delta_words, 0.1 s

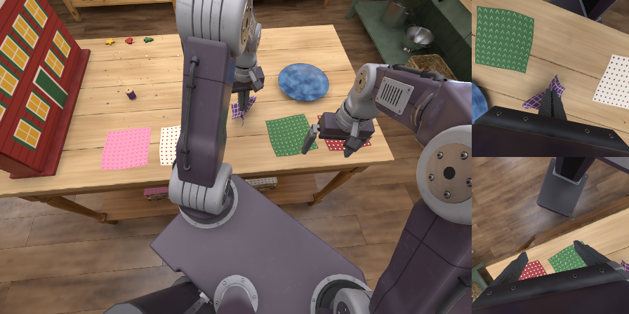R 260 560 297, 0 100 0, -100 0 8, 110. L 25 608 498, 0 100 1, -98 1 -19, 2. Camera 698, 0 90 44, 100 0 0

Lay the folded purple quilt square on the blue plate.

R right 0 L up 2 tipaway 0 close 2
